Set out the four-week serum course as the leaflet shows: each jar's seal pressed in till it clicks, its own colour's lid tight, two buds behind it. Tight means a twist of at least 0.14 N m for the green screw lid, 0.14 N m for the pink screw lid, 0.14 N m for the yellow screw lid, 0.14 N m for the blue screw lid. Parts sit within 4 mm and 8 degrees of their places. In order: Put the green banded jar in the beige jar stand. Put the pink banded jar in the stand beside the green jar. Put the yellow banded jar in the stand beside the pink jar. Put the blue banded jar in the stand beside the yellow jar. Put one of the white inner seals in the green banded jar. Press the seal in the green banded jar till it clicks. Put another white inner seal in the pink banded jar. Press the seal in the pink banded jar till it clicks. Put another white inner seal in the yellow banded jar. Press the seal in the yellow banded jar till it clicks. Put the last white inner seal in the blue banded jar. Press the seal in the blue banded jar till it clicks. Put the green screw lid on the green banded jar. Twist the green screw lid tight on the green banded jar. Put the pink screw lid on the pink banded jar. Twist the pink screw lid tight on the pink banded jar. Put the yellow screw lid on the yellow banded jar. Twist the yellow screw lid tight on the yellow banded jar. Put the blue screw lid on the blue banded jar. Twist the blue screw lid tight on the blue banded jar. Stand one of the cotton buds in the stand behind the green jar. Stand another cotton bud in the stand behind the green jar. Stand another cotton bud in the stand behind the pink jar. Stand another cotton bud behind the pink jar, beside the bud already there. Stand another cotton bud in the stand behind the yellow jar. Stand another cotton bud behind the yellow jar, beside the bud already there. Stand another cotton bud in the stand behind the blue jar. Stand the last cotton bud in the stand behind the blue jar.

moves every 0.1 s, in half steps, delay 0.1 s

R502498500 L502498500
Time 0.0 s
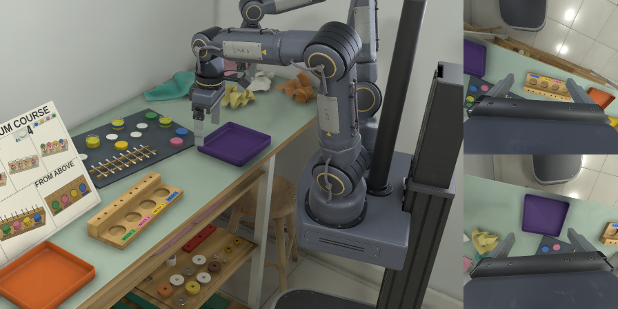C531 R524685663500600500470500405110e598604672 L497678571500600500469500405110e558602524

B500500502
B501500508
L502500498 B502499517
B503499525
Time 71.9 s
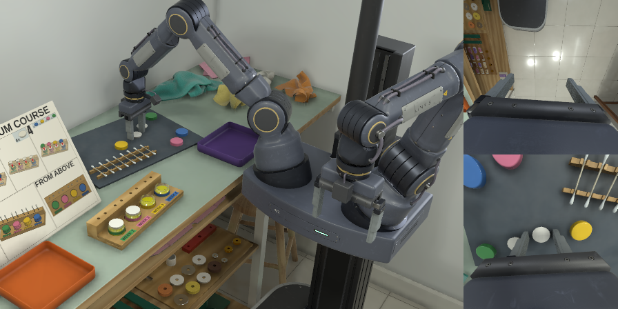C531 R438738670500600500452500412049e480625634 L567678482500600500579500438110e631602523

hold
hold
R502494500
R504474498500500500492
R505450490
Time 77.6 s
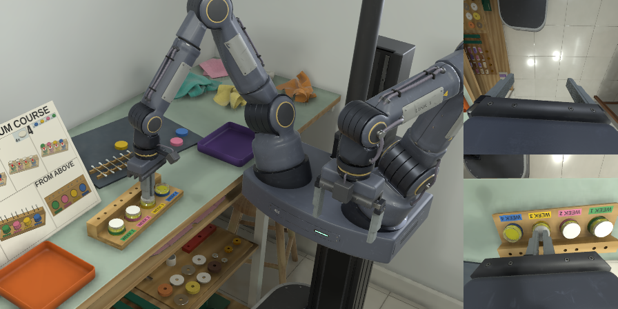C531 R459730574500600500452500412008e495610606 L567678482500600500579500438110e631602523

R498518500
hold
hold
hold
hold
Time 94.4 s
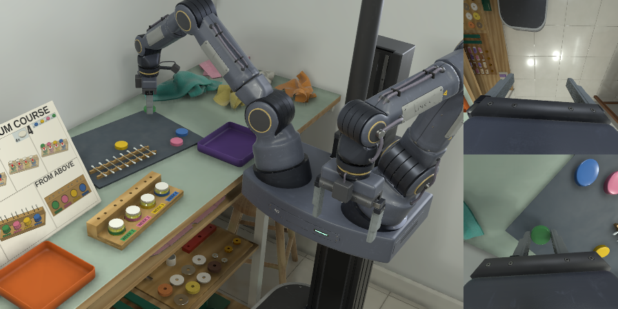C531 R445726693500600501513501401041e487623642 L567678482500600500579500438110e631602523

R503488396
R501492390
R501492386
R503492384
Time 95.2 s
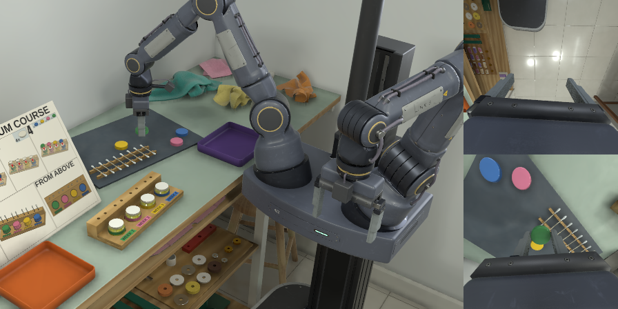C531 R445723647500600501513501401041e497610628 L567678482500600500579500438110e631602523

R495490385
R495488387
R499488390
R503490388
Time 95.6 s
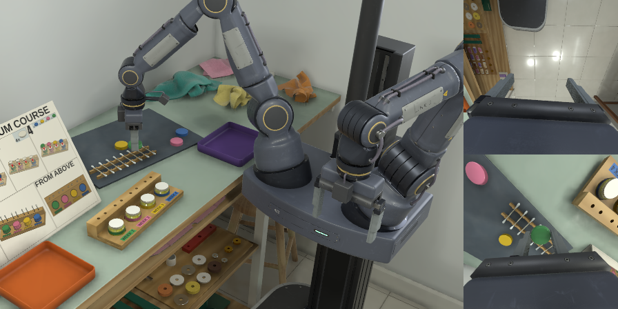C531 R443721622500600501513501401041e500608624 L567678482500600500579500438110e631602523

R503492388
R499492394
R496492398
R496490400
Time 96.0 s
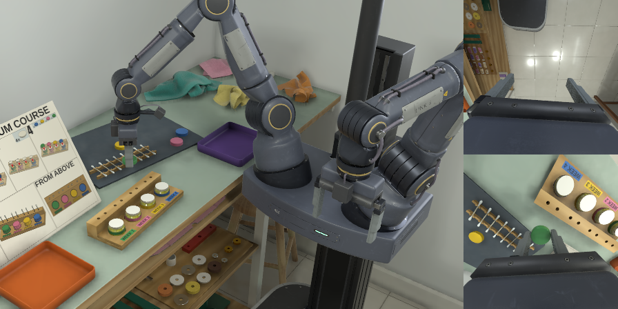C531 R442719595500600501513501401041e497609617 L567678482500600500579500438110e631602523

R501490394
R503490388
R503492382
R503494384e475518450
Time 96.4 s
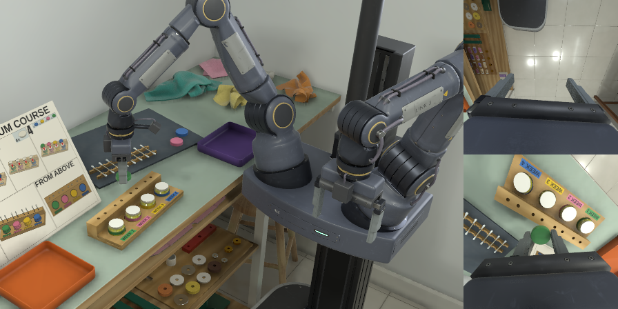C531 R442717574500600501513501401041e494610610 L567678482500600500579500438110e631602523

R501494390
R501496396
R502508412
R502528444
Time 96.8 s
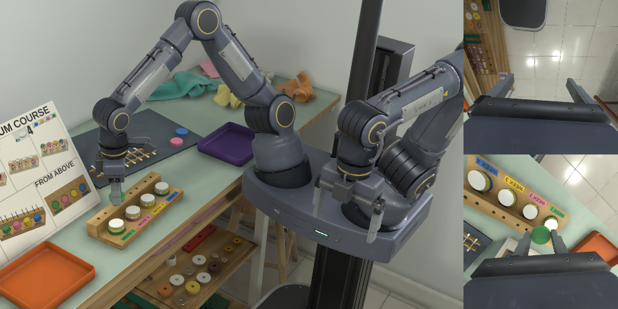C531 R442718548500600501513501401041e488616595 L567678482500600500579500438110e631602523

R502534474
R504526492
R504512500
hold
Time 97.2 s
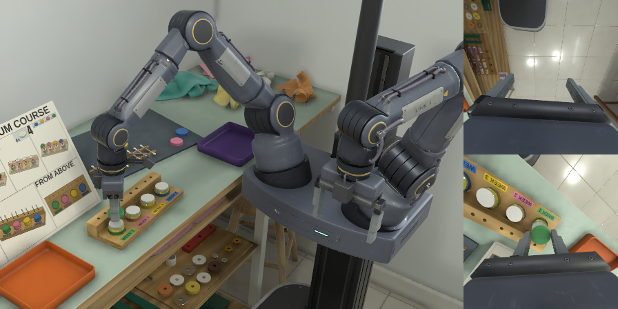C531 R442723545500600500513500401041e486619591 L567678482500600500579500438110e631602523

R502500502
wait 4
R500498502
hold
hold
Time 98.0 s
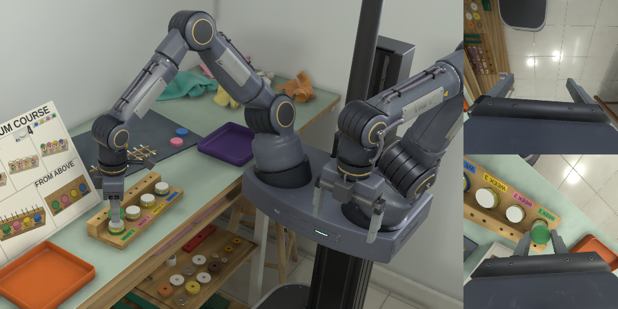C531 R442724545500600500513500401041e485619591 L567678482500600500579500438110e631602523

R502498502
hold
R502502502
R500514502
R500526504
R500528504
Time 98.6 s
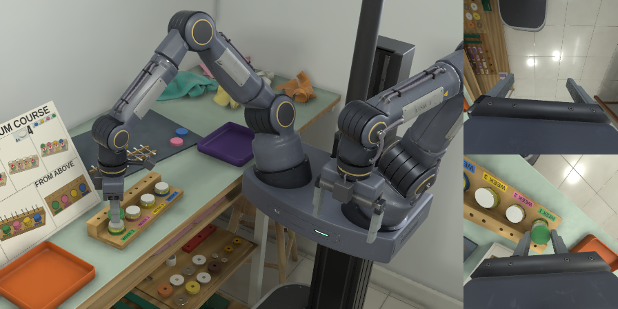C531 R442726545500600500513500401041e484620590 L567678482500600500579500438110e631602523

R500522504
R500516504
R500514502
R502514502
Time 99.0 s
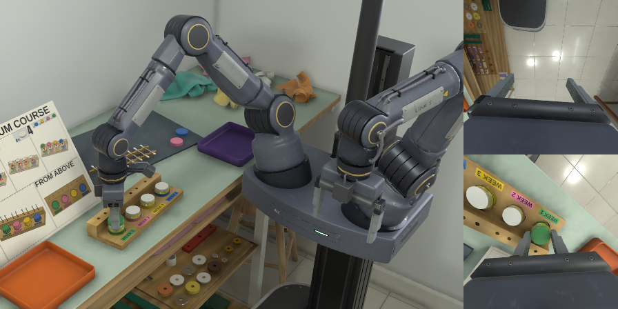C531 R442731546500600500513500401041e483622589 L567678482500600500579500438110e631602523

R502512502500508500500
R502510502500546500500
R502510502500586500500
R504510502500604500500
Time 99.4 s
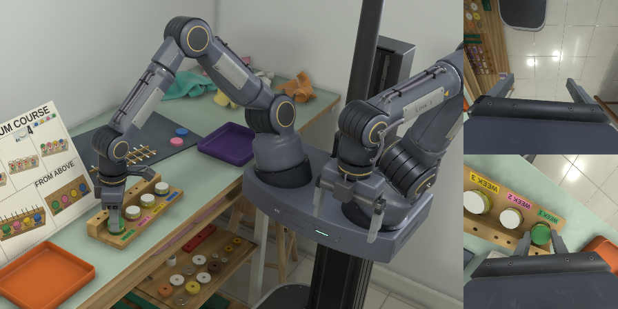C531 R442732545500600500499500400041e483622588 L567678482500600500579500438110e631602523

R504510502500606500500
R502510502500606500500
R502510500500598500500
R502510500500562500500
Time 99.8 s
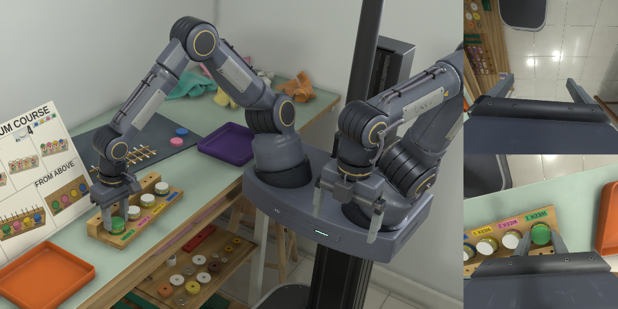C531 R442732545500600500428500430041e487621582 L567678482500600500579500438110e631602523

R502510500500526500500
hold
hold
R502506502
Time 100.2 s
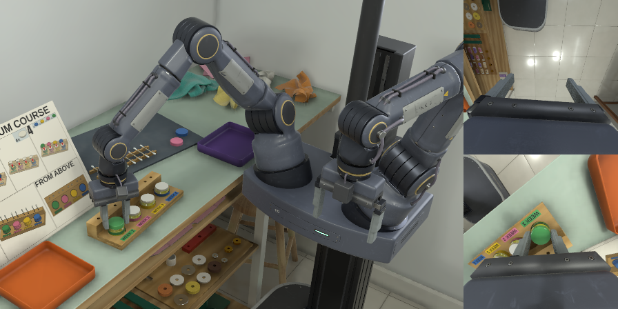C531 R442732545500600500412500453041e489621579 L567678482500600500579500438110e631602523

R502502502500500500514
R502502502500500500506
hold
R502500502
hold
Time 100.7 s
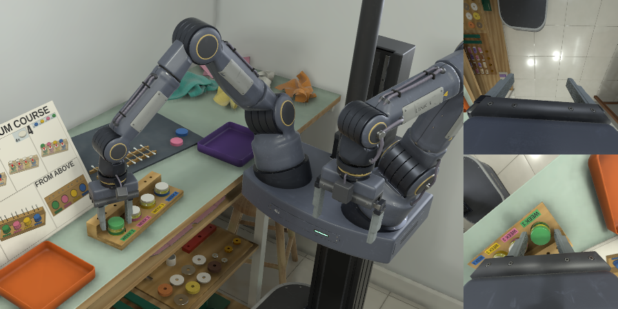C531 R442732545500600500412501453055e489621579 L567678482500600500579500438110e631602523

hold
hold
hold
hold
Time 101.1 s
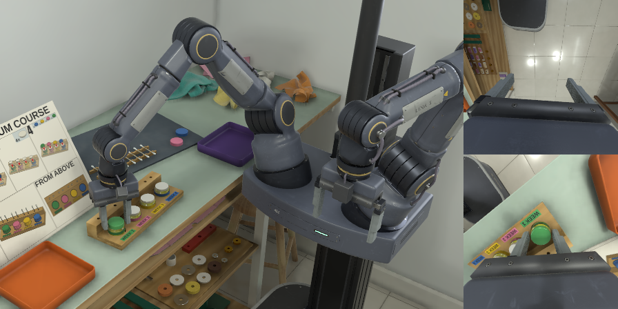C531 R442732545500600500412500453047e489621580 L567678482500600500579500438110e631602523

hold
R500494502
R502480500
R502466496500494500500
R502474498500462502500
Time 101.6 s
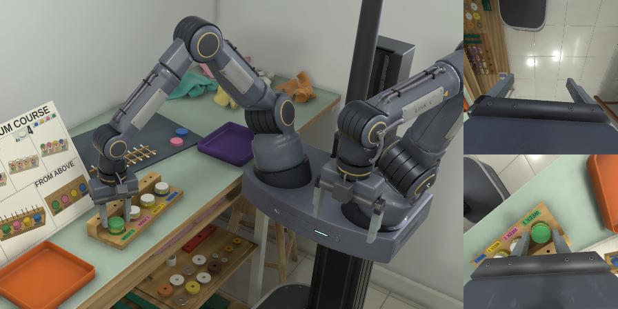C531 R442729545500600500412501452047e489620580 L567678482500600500579500438110e631602523

R502490500500428500465
R502500504500412500500
R500500504500408500500e478504529
R502498502500408500500
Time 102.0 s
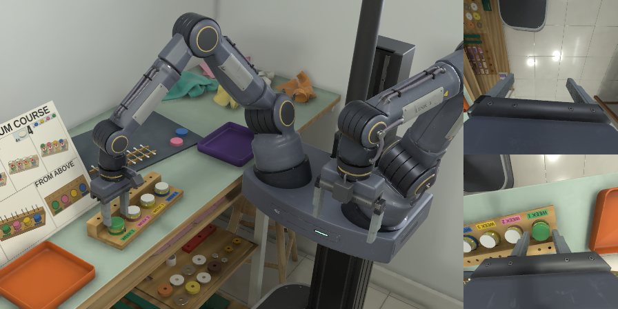C531 R442727545500600500456500410047e487619586 L567678482500600500579500438110e631602523

R502500502500416500500
R502504500500448500500
R502508500
R502510500
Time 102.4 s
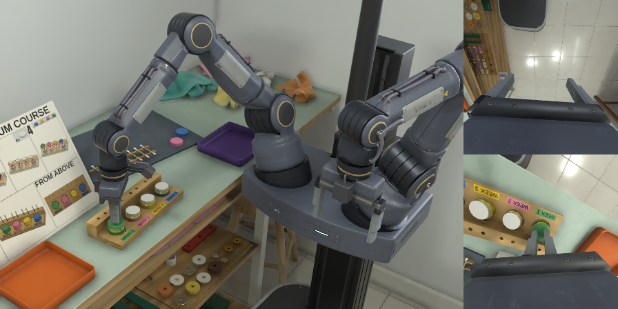C531 R442728545500600500496500400012e485620589 L567678482500600500579500438110e631602523

R502510502
R502510502
R500514502500508500500
R500514502500546500500
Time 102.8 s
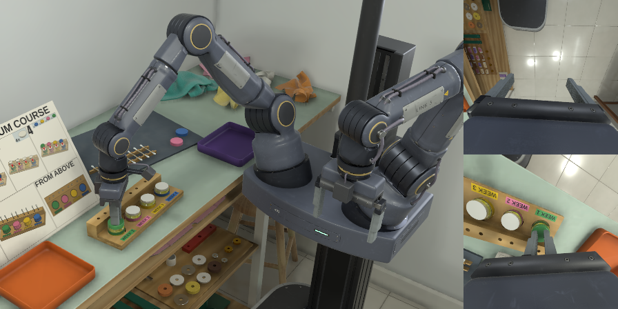C531 R442729545500600500495500400012e485620588 L567678482500600500579500438110e631602523

R502514502500588500500
R502514502500608500500
R502512504500612500500
R502512504500614500500
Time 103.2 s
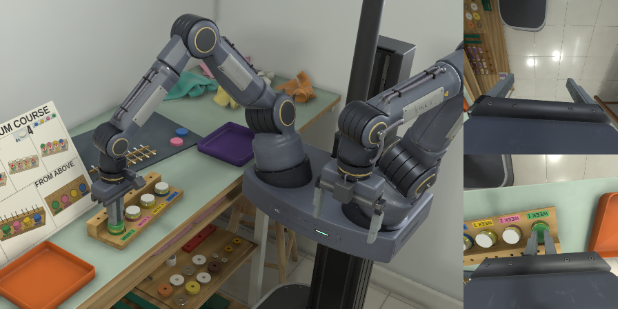C531 R442729545500600500436500423012e487620584 L567678482500600500579500438110e631602523

R502512504500612500500
R502512504500612500500
R504512504500614500500
R504512504500614500500
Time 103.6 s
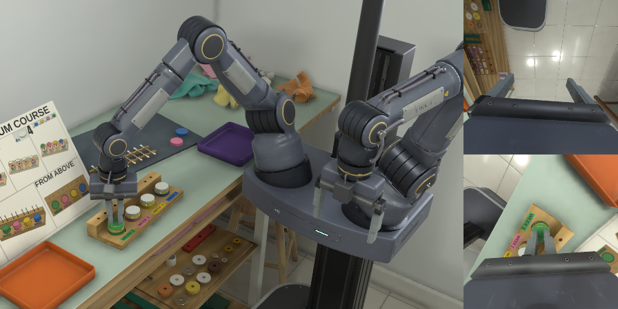C531 R442729545500600500400500495012e492619578 L567678482500600500579500438110e631602523

R504510504500614498500e516510467
R504510502500612498500e516512467
R504510502500612500500e529516448
R506510502502596500500e538522432
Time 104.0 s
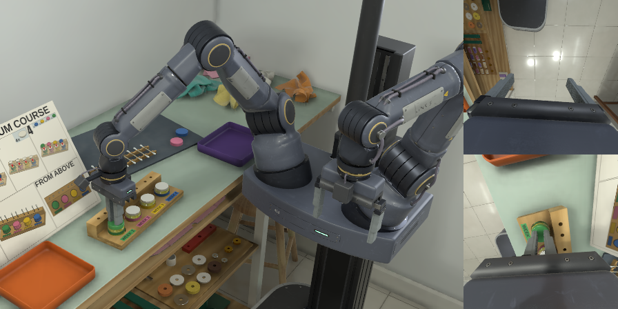C531 R442729545500600499429500571012e496620571 L567678482500600500579500438110e631602523

R506512502502576498500e545536421
R506512504500568498500e561564394
R506512504500558500500e565586386
R504512502502544500500e554594401
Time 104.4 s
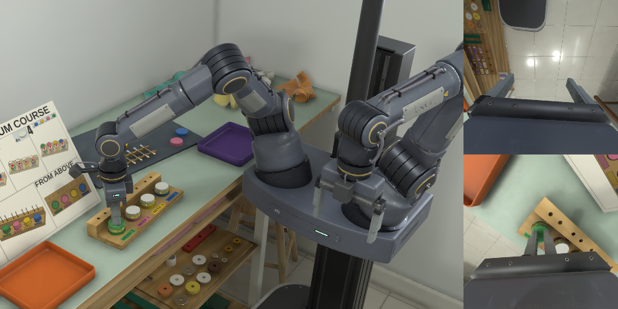C531 R442729545500600499478501598012e506627555 L567678482500600500579500438110e631602523

R504512502502532498500e541602418
R502512502502528500500e537630420
R500510506502526500500e533672424
R502510500500518500500e516682445
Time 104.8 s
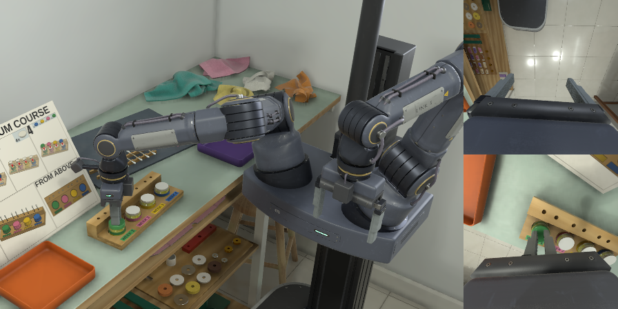C531 R442729545500600500502500600012e516649536 L567678482500600500579500438110e631602523

Re506610476
hold
R502510500
hold
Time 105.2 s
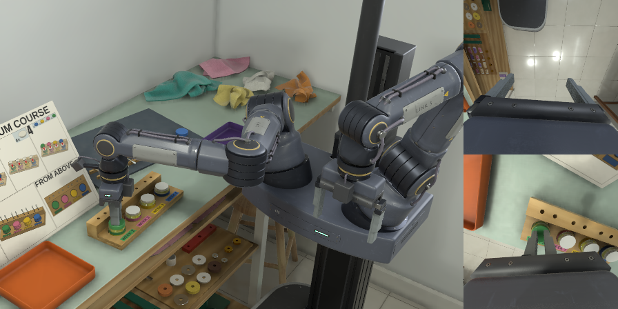C531 R442729545499600500507500600013e518672529 L567678482500600500579500438110e631602523

hold
R502500500e502512498
R502492498e500518498
R502486500e502512498
R500482502500494500500e500500500
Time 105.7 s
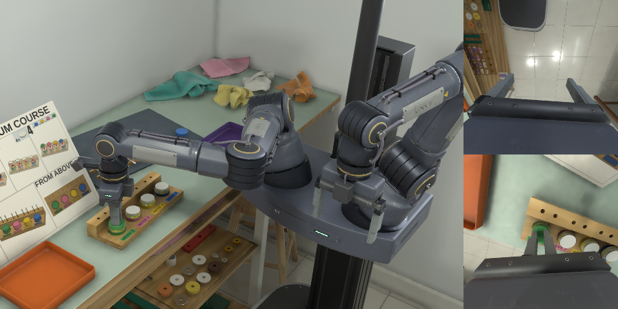C531 R442729544500600500507500600012e519674529 L567678482500600500579500438110e631603523

R500488502500454500500e500498500
R500496502500412500500e500498500
R500498502500394500500
R500498502500390500500e498490502
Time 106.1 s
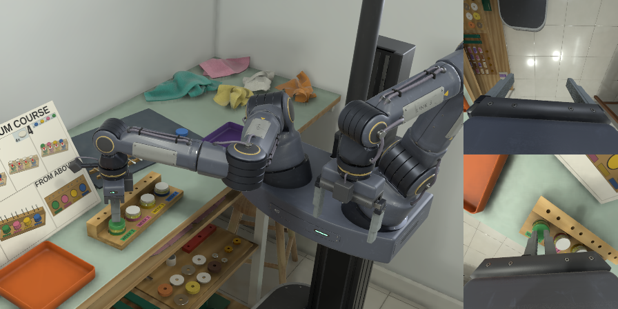C531 R442727545500600500474500596012e518673529 L567678482500600500579500438110e631602523

R500498502500386500500
R502498502500390500500e502496500
R502498500500388500500
R502500502500390500500e498490502
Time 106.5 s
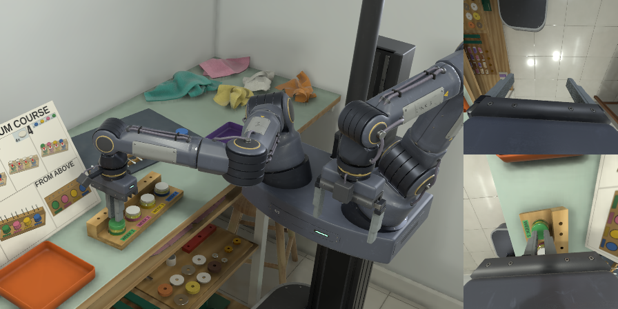C531 R442726545500600500407500536012e519670529 L567678482500600500579500438110e631602523

R500500502500392500500e498492502
R500500502500388500500e496494502
R500498502500388500500
R502500502500390500500e500488502
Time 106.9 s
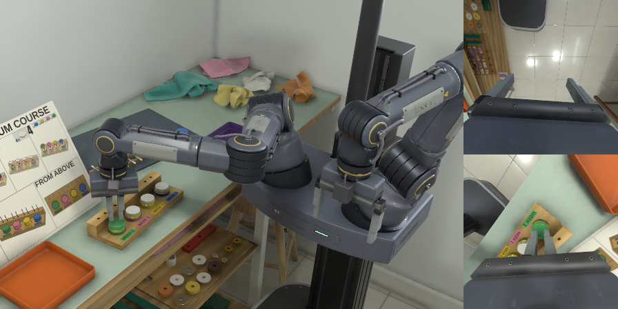C531 R442727545500600500407500464012e519669529 L567678482500600500579500438110e631602523

R502500502500390500500e498492502
R502500502500388500500e498492502
R502500502500392500500
R500500502500390500500e500490502
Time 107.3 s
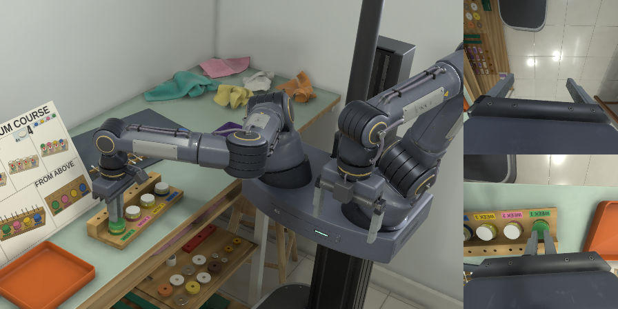C531 R442727545500600500464500407012e519666530 L567678482500600500579500438110e631602523

R500498502500390500500
R500500502502388500500e498486504
R502498500502388500500e500486504
R502498500500388500500e500486504
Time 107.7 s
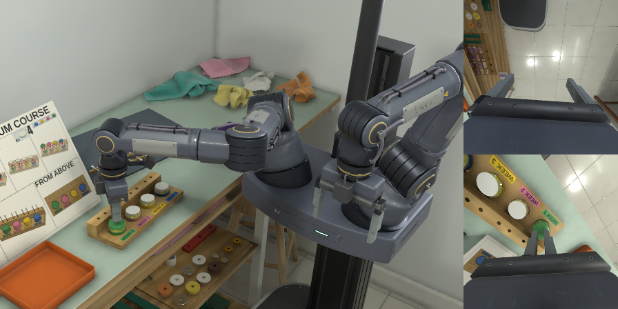C531 R442727545500600500544500410012e519663530 L567678482500600500579500438110e631602523

R502498502500388500500
R500498502500390500500e500478506
R502498502500390500500e498486504
R500500502500390500500
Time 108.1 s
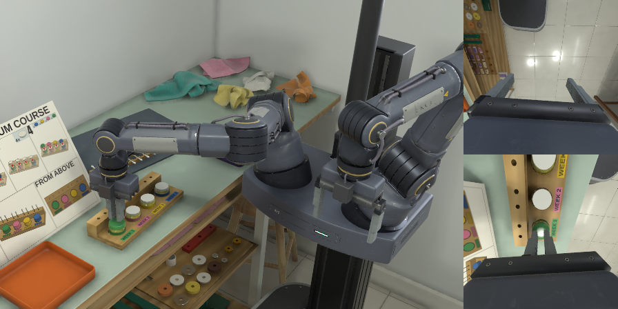C531 R442727545500600500596500473012e519658532 L567678482500600500579500438110e631602523

R502500502500390500500e497478508
R502498500500394500500e500482506
R502498500500434500500
R500500500500478502500
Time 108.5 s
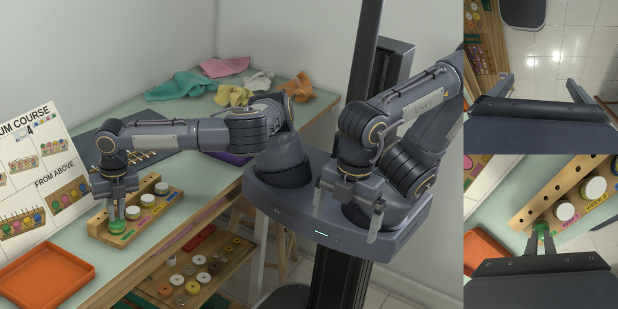C531 R442727545500600500583500556012e518654533 L567678482500600500579500438110e631602523

R500500502
R502498502500500500500
hold
Re491468515
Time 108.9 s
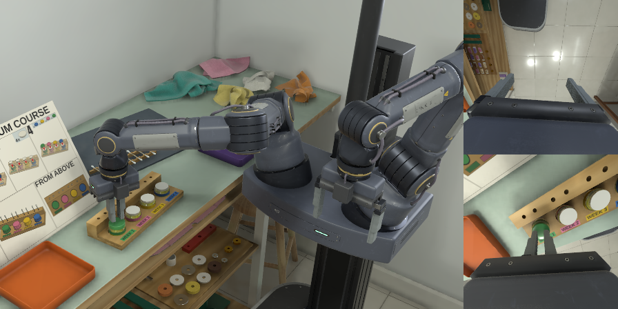C531 R442727545499600500580500560012e519654533 L567678482500600500579500438110e631602523

R500500502e484434533
Re479424543
Re477426549
Re473436552
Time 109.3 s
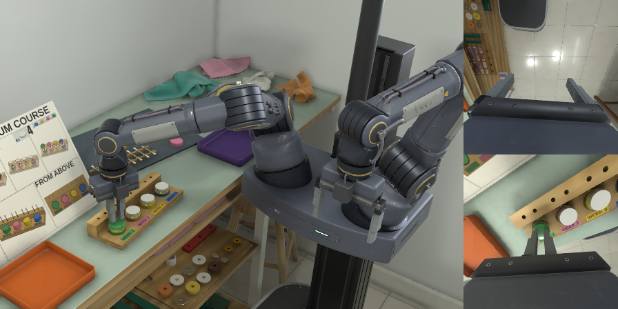C531 R442727545500600500580500560012e515638542 L567678482500600500579500438110e631602523

Re471442554
Re469450554
Re467456554
Re466462556
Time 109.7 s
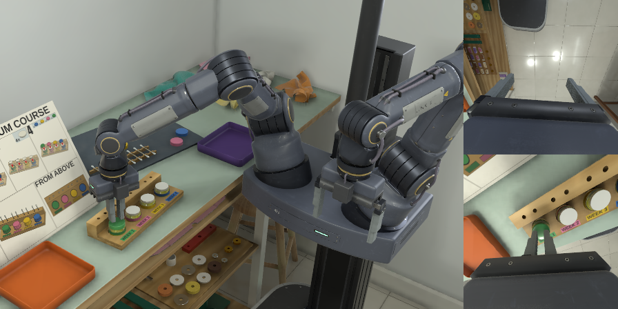C531 R442727545500600500580500560012e508626554 L567678482500600500579500438110e631602523

Re467468554
Re465474554
Re465480552
Re476488537
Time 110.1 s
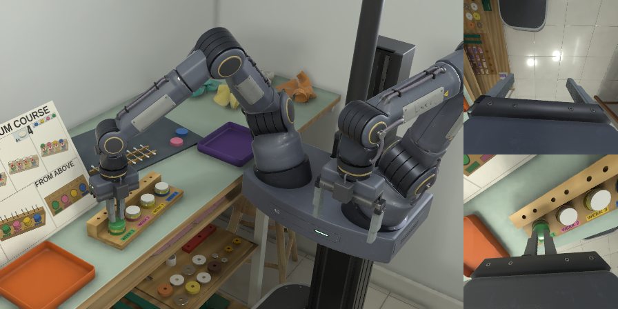C531 R442727545499600500580500560012e503621563 L567678482500600500579500438110e631602523

hold
hold
hold
R500504504
R500510506
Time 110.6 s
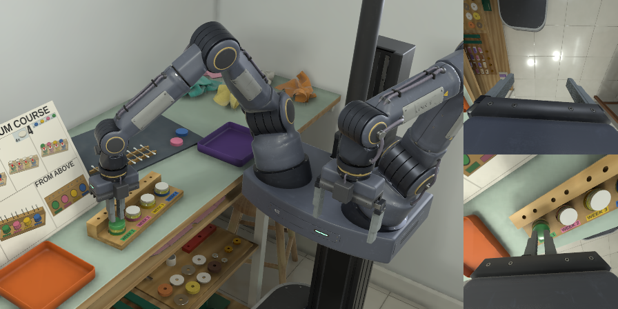C531 R442727545499600500580500560012e499620568 L567678482500600500579500438110e631602523

R500512504
R502512502
R502520502
R504528502498508500500
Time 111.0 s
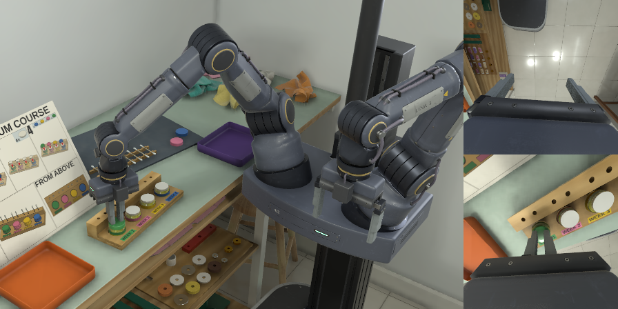C531 R441729545499600500580500560012e498621568 L567678482500600500579500438110e631602523

R504532502500546498500
R504532502500586498500
R502532500500606498500e517528453
R502530500500610498500e519532449
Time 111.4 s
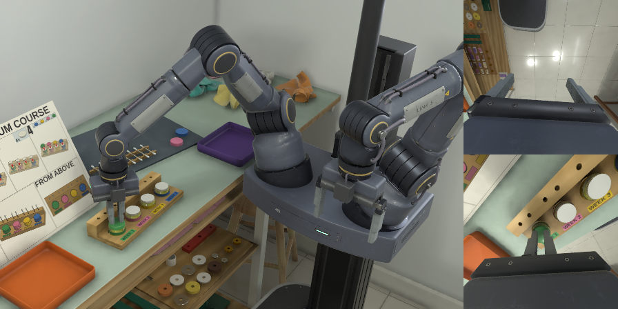C531 R442729546499600499595501531012e499622565 L567678482500600500579501438110e631602523

R500530500500610498500e517534451
R500530500500612500500
R498530500500612500500
R498530500500610500500
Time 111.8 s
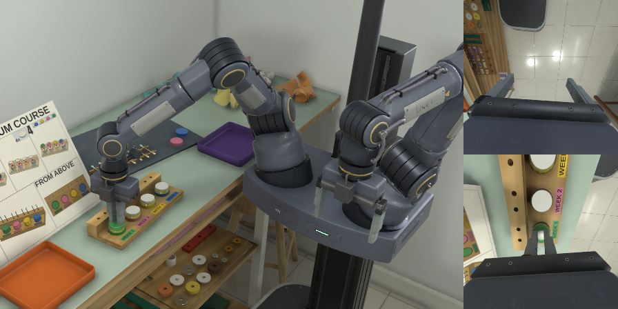C531 R442730546500600500582500443012e506627555 L567678482500600500579501438110e631602523

R498530500500612500500e515540457
R496530500500610500500e515544457
R496530500500612500500e513544459
R496528500500610500500e510542463
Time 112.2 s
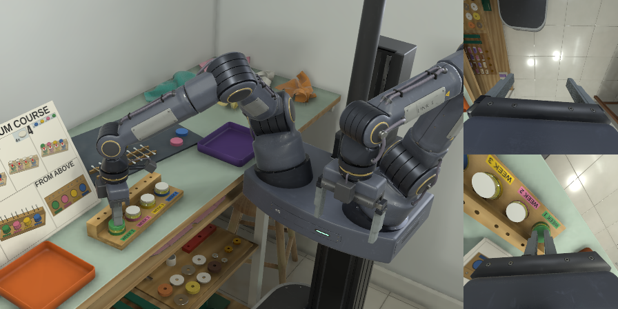C531 R443730546500600500524500403012e509631549 L567678482499600500579501438110e631602523

R496528502500610500500e510542465
R496528502500612500500e512544467
R496528504502612502500
R496528504502612500500
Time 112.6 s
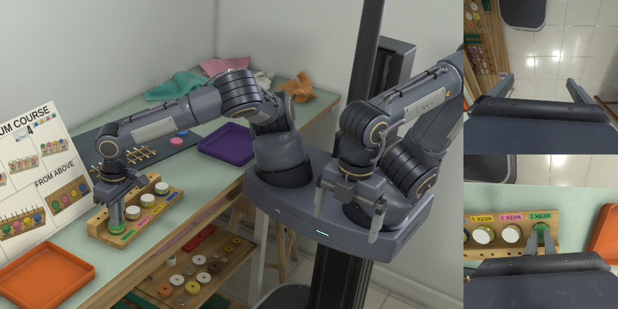C531 R443730545501600499438500422012e513639542 L567678482500600500579501438110e631602523

R496528506500610500500e506542474
R496528506500610500500e508542474
R500528506502610500500e508544474
R500528504502610500500e508542476
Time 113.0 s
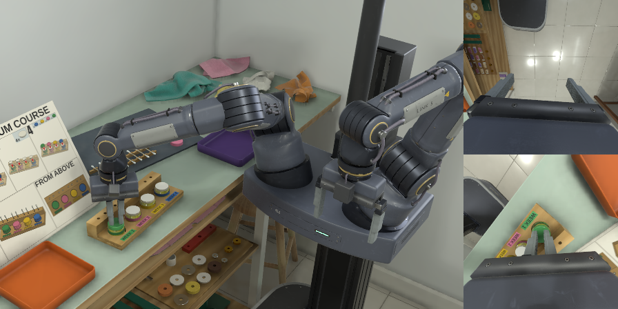C531 R442730544500600499400500492012e515645538 L567678482500600500579501438110e631602523

R502528506502612500500e505540480
R502528506500604498500e505538482
R502528504500564498500
hold
